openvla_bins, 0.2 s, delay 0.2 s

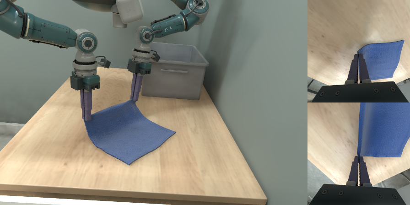R -207 41 758, -9 91 41, 78 32 -54, 3. L -72 -20 921, -18 94 30, 78 32 -53, 4. Camera 447, 9 -91 -41

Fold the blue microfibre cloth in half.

146 132 114 128 128 128 0 146 132 114 128 128 128 1
